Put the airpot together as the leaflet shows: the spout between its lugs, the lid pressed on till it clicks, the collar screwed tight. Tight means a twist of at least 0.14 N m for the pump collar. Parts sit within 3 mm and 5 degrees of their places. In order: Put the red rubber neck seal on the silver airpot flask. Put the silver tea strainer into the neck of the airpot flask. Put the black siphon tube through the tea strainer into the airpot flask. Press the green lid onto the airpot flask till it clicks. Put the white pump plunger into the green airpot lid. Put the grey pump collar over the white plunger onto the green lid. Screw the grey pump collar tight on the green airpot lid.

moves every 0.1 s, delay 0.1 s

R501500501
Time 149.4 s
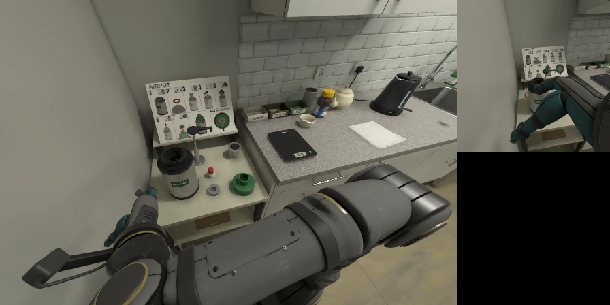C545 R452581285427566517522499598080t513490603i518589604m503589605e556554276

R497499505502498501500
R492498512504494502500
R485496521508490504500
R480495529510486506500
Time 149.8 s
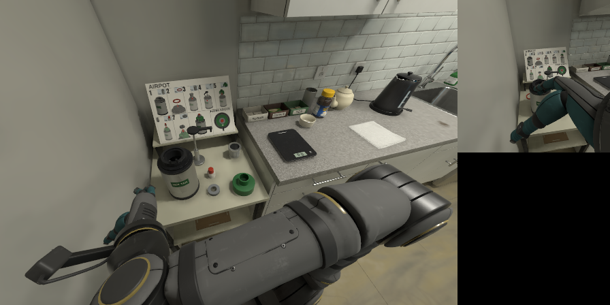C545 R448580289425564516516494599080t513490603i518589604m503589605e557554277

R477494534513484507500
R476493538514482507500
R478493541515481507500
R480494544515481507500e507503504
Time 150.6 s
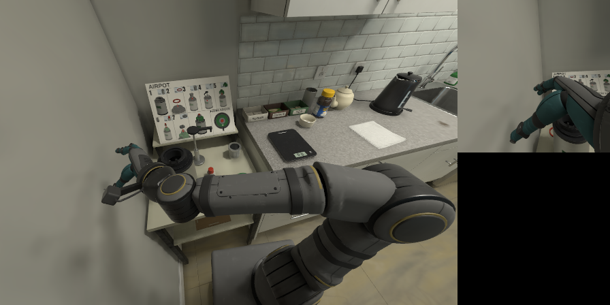C545 R437576318414551502481464591080t513490603i518589604m503589605e560555278

R512502571506493498500e495500508
R518504571503498496500e490498503
R523504570500503494500e481492490
R526504569498506492500e468487477
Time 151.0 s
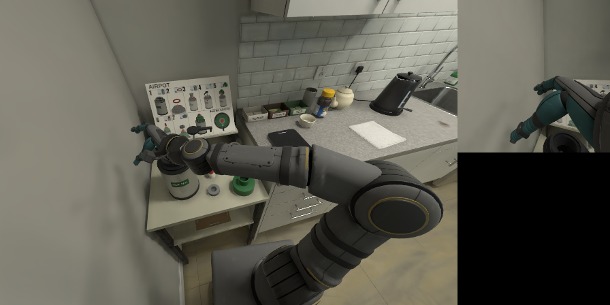C544 R436574335416554500476461589080t513490603i518589604m503589605e553552278

R530502566496509491500e455485469
R533503564494512491500e449487473
R537505562492514490500e452492484
R541508560491516489500
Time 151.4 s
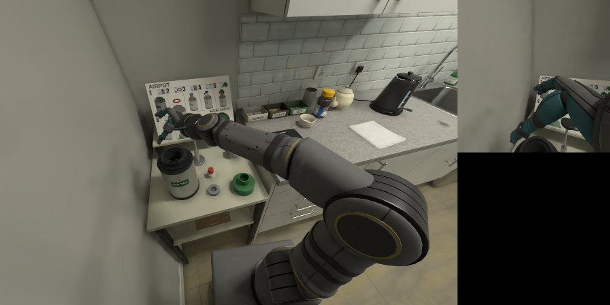C544 R448575358423563507483470594080t513490603i518589604m503589605e539547269

R545508557490517488500
R548507553489519487500
R550505548489519487500
R552504543489520487500
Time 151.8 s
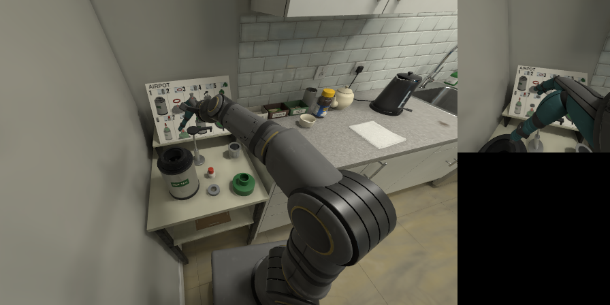C544 R461577372432573512496481598080t513490603i518589604m503589605e529547271

R553503538489520487500
R553502533489520487500
R552500527490519488500
R549499522490518489500
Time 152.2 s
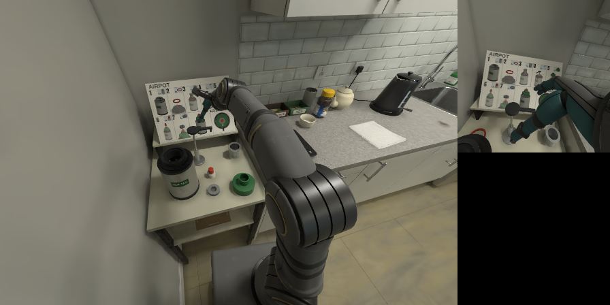C544 R480579385448584515518493598080t513490603i518589604m503589605e522549275

R544499517491516490500
R537499513492513491500
R529499509494510493500
R521498506496508495500e489505507
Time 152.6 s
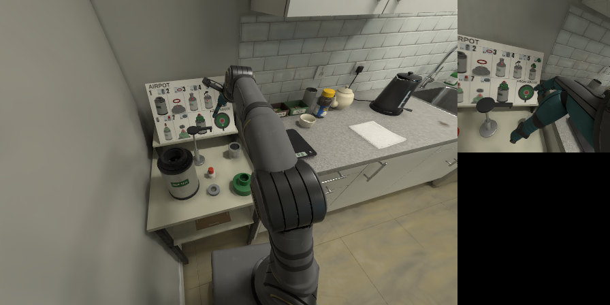C544 R492579388458590515531499595080t513490603i518589604m503589605e518551279

R514498504
R507499502
hold
hold
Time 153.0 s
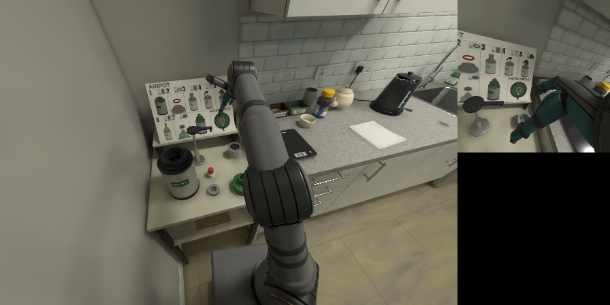C544 R494578389460590515534500594080t513490603i518589604m503589605e516552280

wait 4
R501499501
hold
hold
hold
B502504502
B508514507
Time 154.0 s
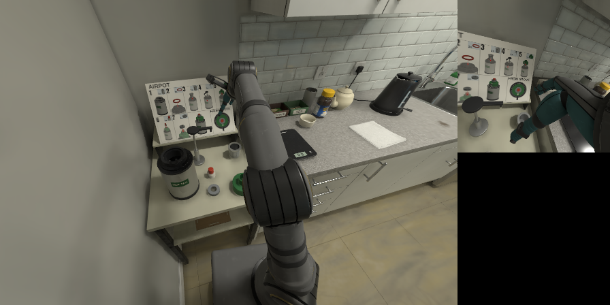C544 R494578389460590515534500594080t513490603i518589604m503589605e515552280

B515527513
B522539519
B526547523
B528550525
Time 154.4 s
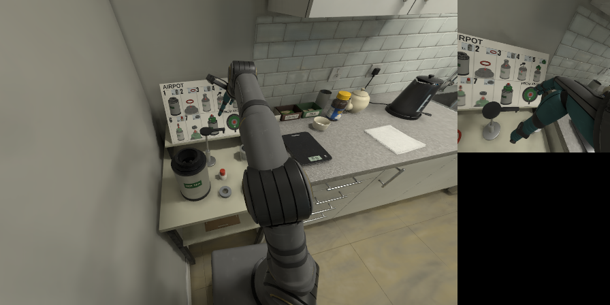C545 R491581394460590514533500594080t513490603i518589604m503589605e514554285

B527549524
B524544521
B520535517
R503499499500500500500 B513522511
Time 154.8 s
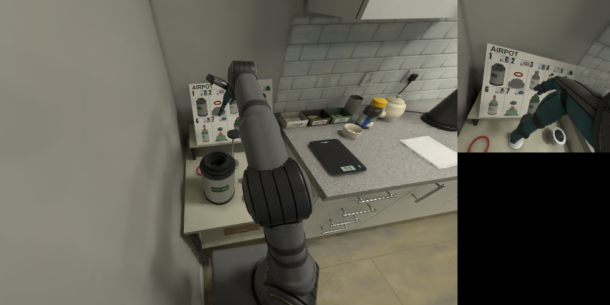C545 R489578393460591514532500595080t513490603i518589604m503589605e515552284

hold
hold
hold
hold
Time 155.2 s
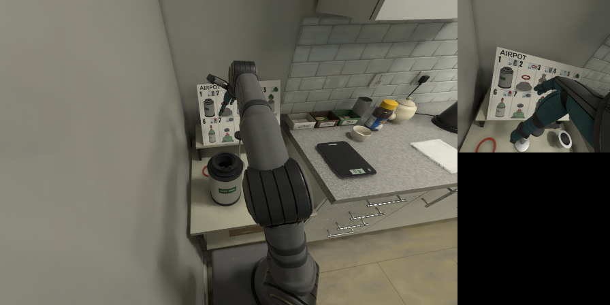C545 R497579392460591515534500594080t513490603i518589604m503589605e518553283

hold
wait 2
Rm500499500
Ri498500500m500484499
Ri497500500m500463488
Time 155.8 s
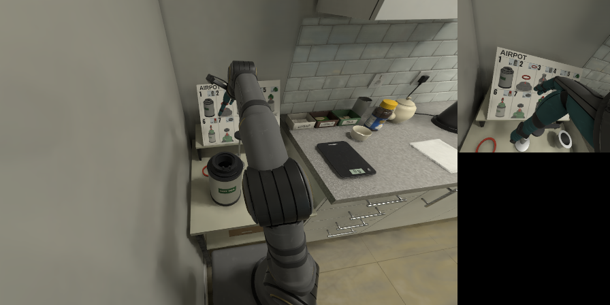C545 R497579392460591515534500594080t513490603i517589604m503585605e518553283

Ri496500500m501454468
Ri497500500m502466464
Rm501485474
hold
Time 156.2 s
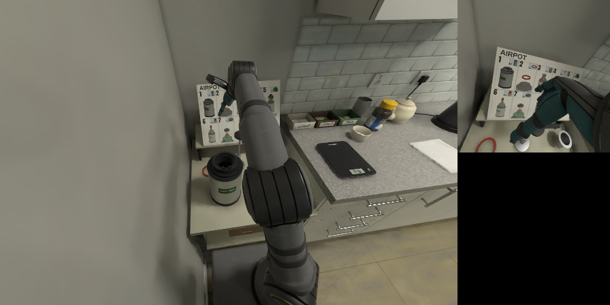C545 R497579392460591515534500594061t513490603i513589604m505538569e518553283

Rm500498494
Rm500500496
R499494501500502500500t500506501i500495501
R496485501500504499500t500509500i499490498
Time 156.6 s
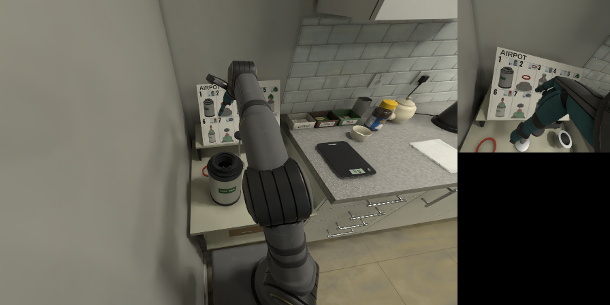C545 R497579392460591515534500594060t513490603i513589604m505536563e518553283

R491495502499509498500t500511495i500487493
R486521502498515496500t500513488i500487487
R482548503498519496500t500511487i500490489
R481564503497522495500t500511491i500490494
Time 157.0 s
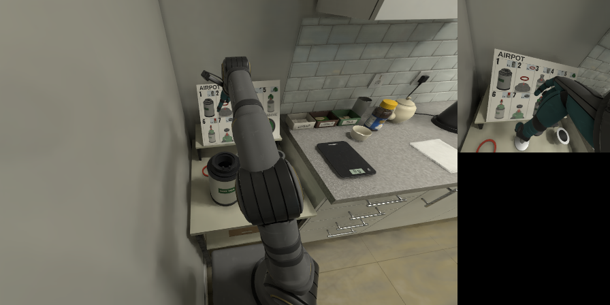C545 R493583393465592518547500588033t513507594i513569593m505537563e512555284

R481570503497523495500t501511496i501490498
R482572503497524495500i501495500
R483574503497524495500t501504500i501495500
R484574503496524495500t500501500
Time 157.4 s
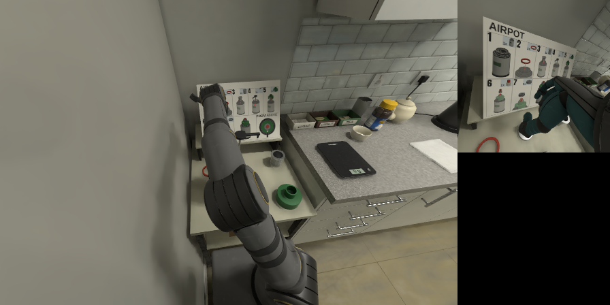C545 R487605394476594523568500574018t514518591i514561592m505537563e499563285

R486574502496523495500e459548517
R489574502496523496500t500502500e464551520
R491573502496521497500t500501499i500498499
R495569501496517497500t500506498i501493497m500500498
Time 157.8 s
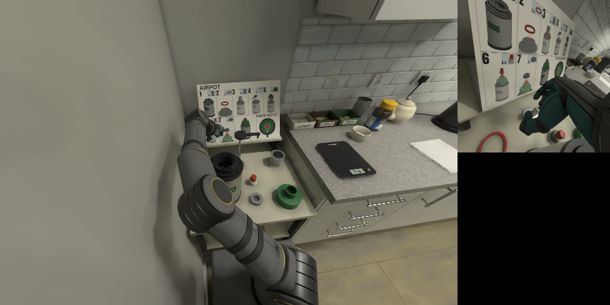C545 R483629394486596523584499554015t514519590i514558591m505537563e487578291

R498565501497512498500t500501500i500499500m501500500
R500562500t500505499i500496499m500500499
R501558500t500499501i499503502m500500501
R501553500
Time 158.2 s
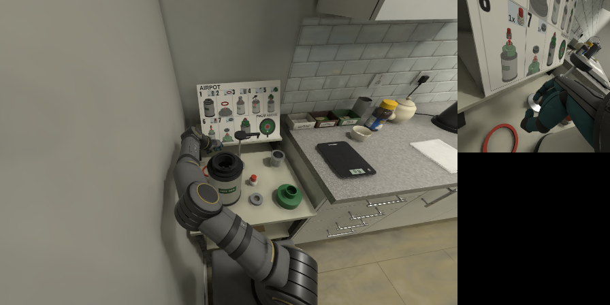C545 R482649395490597522589499545010t514523590i515554591m505537562e483590295

R501544500t500498501
R501535500
R501523500
R501513500
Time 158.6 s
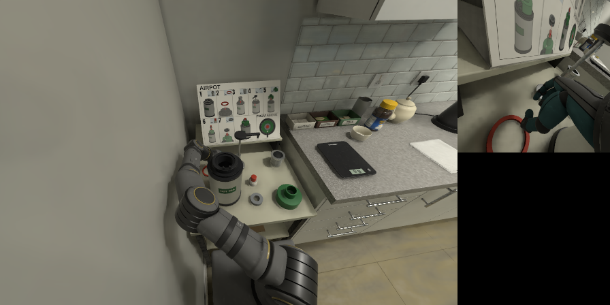C545 R482662395490597522589499545013t514521591i514557592m505537562e481595297

hold
hold
hold
R501501500
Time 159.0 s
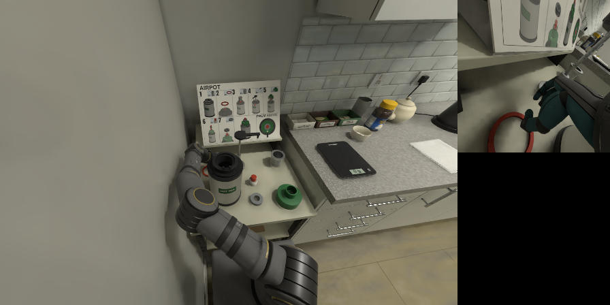C545 R482663395490597522589499545013t514521591i514557592m505537562e481596297

R502506499
R502513498
R502519498
R502522498
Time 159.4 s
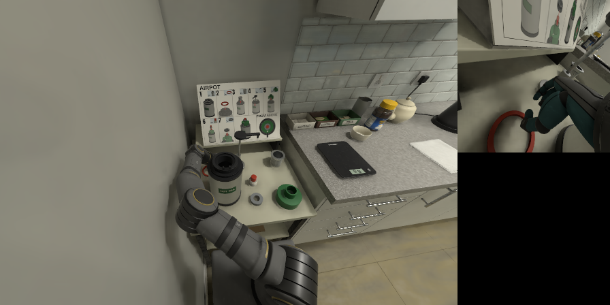C545 R483667394490597522589499545013t514521591i514557592m505537562e481597297

R501522499
R501521500
R501517500
R501513500
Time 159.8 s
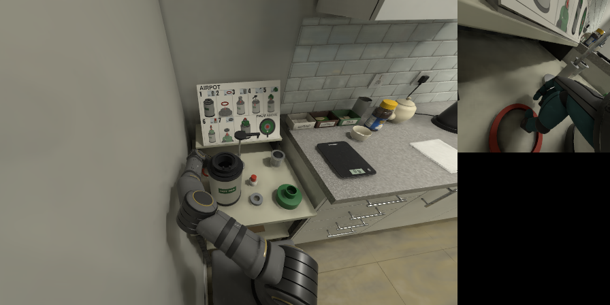C545 R483674394490597522589499545013t514521591i514557592m505537562e480601298

R501508500
hold
hold
hold
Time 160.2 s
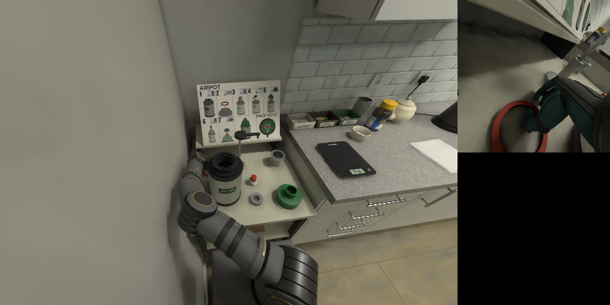C545 R483675394490597522589499545013t514521590i514557592m505537562e480602298

Rt501505500i501495500
hold
Ri501495500
Ri500495500
Rt500502500i500495500
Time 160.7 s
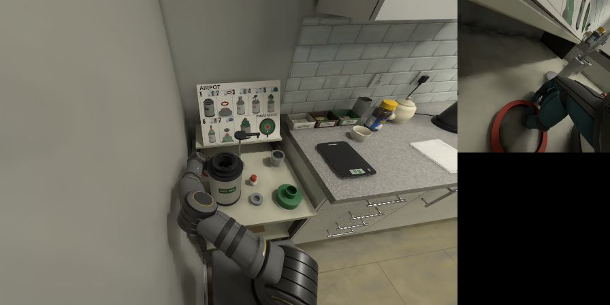C545 R483676394490597522589499545005t515526590i515551592m505537562e480602298

Ri501495500
Rt500503500i501495500
Ri501495500
Rt499504500i500495499
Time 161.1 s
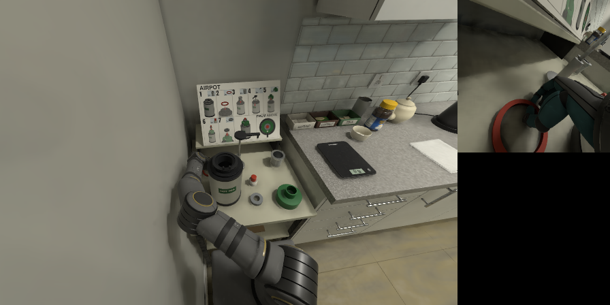C545 R483676394490597522589499545000t515528590i516545592m505537562e480602298

Rt500499500i500499500
R501494500t500501499i500498498m500500499
R501483500t500503498i501496497m500500497
R501468501
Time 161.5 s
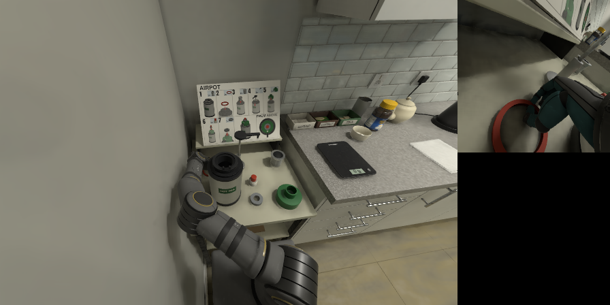C545 R483674394490597522589499545000t515528590i516544591m505537561e480601298

R501455501t500503499i500497499m500500497
R501446500i500498500m500500497
R501442500
R501441500
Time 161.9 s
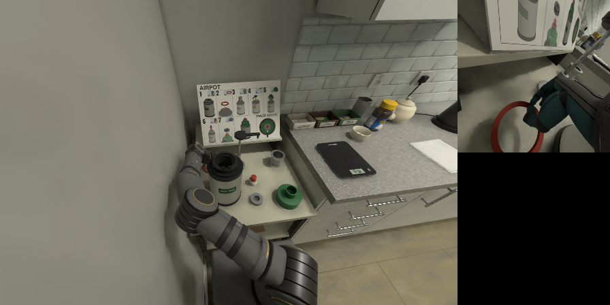C545 R483656394490597522589499545000t515529590i516543592m505537557e482593295

R501441500e507477494
R501438500e508477494
R502433499e510477495
R503429498
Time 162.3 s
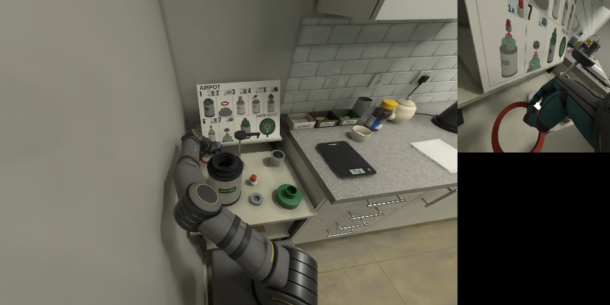C545 R483636394490597522589499545000t515529590i516543592m505537557e484585294

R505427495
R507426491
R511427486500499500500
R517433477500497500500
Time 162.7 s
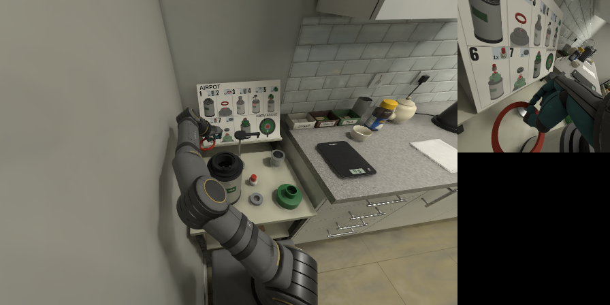C545 R484616391490597522589499546000t515529590i516543592m505537557e489576291

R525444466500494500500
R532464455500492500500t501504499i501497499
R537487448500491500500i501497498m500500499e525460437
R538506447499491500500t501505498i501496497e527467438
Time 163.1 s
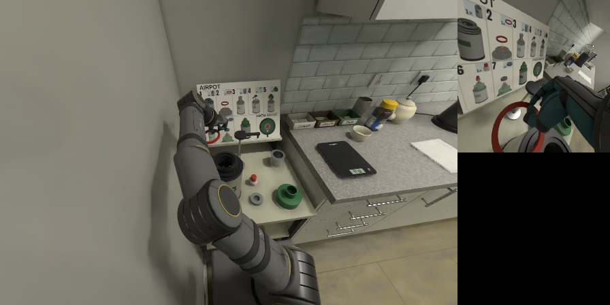C545 R494601377488597522585498553000t515529591i516543592m505537557e495563276

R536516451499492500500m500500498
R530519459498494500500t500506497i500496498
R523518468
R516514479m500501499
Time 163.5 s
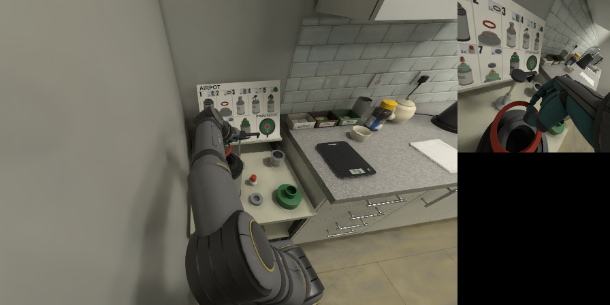C545 R503607364486597521581499559000t515529591i516543592m505537555e503557261

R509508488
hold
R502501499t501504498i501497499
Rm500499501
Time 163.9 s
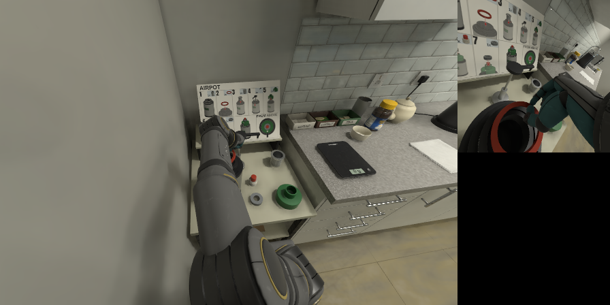C545 R504608362486597520581499559000t515529591i516543592m505538554e504557258

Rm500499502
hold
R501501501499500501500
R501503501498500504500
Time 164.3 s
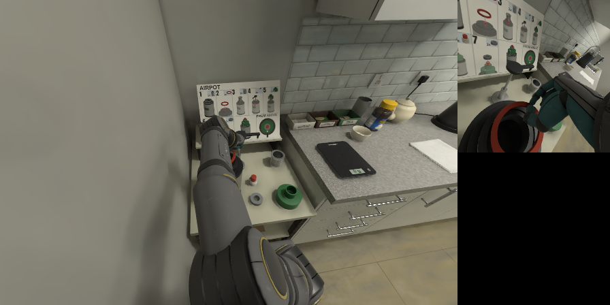C545 R504609362486597520581500559000t515529591i517543592m505537556e504557258

R501505501496500507500
R502507501495500510500
R502507501495500510500
R502508501496500508500
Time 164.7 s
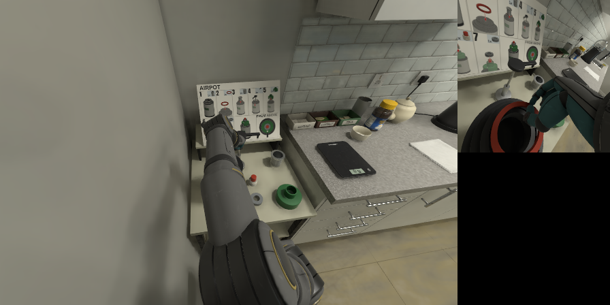C545 R504611362477596515581511558000t515529591i517543592m505537556e507554260

R501508500497500505500
R501510500498500503500
R501510500
R501511501
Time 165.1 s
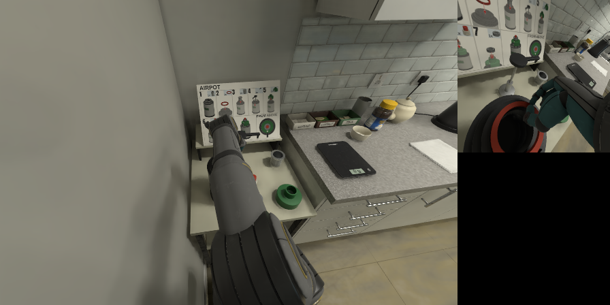C545 R504614362473596513580515558000t515529591i517543592m505537556e509554262

R501510501
R500509501
R501507501
R501504500
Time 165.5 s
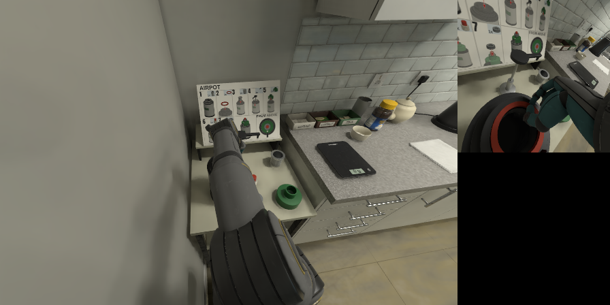C545 R504616362473596513580515558000t515529591i517543592m505537556e509554262

hold
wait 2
Rt500502499i500499499
R501502501t499500500i500500501
R501500501t500499500i500501500
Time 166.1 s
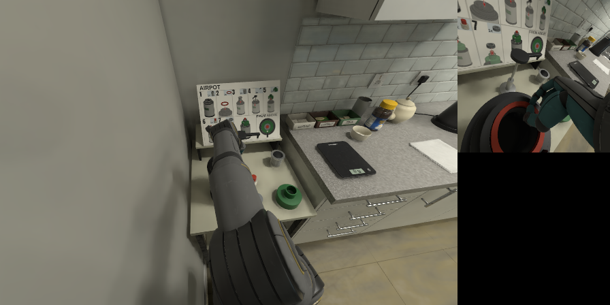C545 R504617362473596513580515558000t515529591i517543592m505537556e509554262

R501496501t500498500i500502501
R501483501t501497500i500504501
R504469503t500496500i499505500m500500501
R516461511t499492500i498511499m500500503e514494506
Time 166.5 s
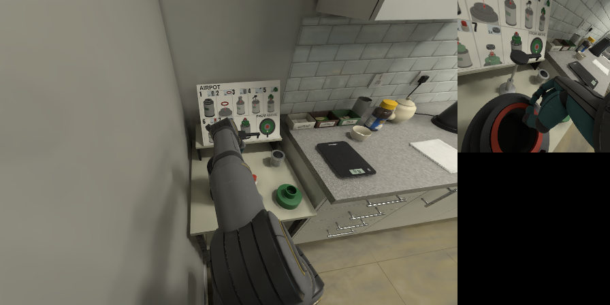C545 R505613362473595513580515558003t515526591i516547593m505537556e509554262

R531463520500499500500t498488500i498515499m500500504e521492516
R546479530499496497500t497486501i497517499m500500504e526490527
R554497536498493494500t499486506i498517503m500500503e527492535
R558512539497490492500t500485510i499518509e519497539
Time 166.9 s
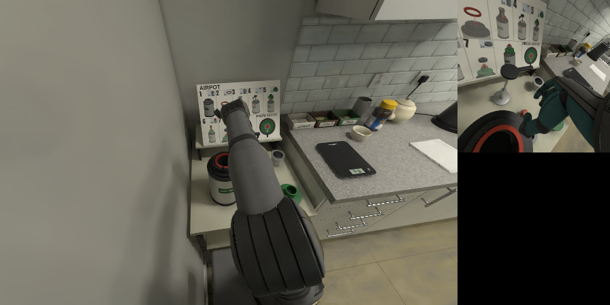C545 R518605371476597510578513561031t513509595i513569594m505537561e516551269

R558521540498489491500t500483511i499518512m500500501
R557528539498488490500t502483506i500516507
R556533538498488490500t500489502i500509502
R555537537498488490500
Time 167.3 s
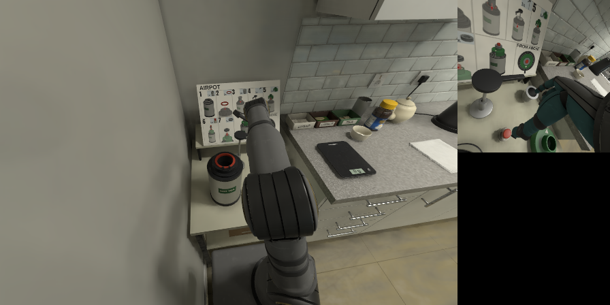C545 R534612382484599505571508570059t514491604i513588604m505537562e517553282

R555540537498488490500t499499500
R554542536499488490500
R553544535499488490500
R551546532500490492500
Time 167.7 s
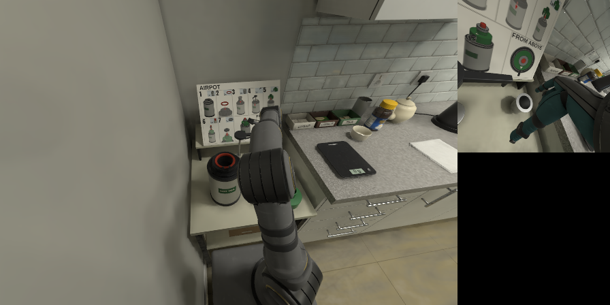C545 R551624393495600501562502578060t513490603i513589604m505537562e518558297

R547548530500493494500
R540547525500496496500
R531545520
R521539513
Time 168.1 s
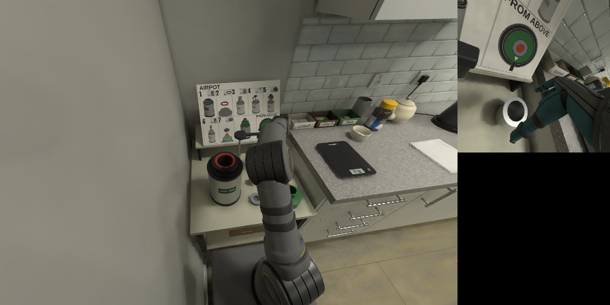C545 R564638401501600500557499582060t513490603i513589604m505537562e523566309

R512531507
R506520503
hold
hold
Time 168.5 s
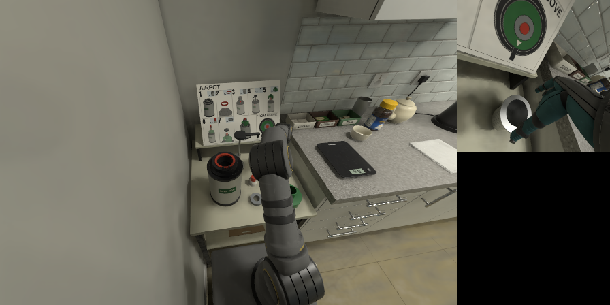C545 R567646403501600501557499582060t513490603i513589604m505537562e525570313

hold
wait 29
Ri501500500m500500504
Ri503501500m499503518
Ri504501501m498521536
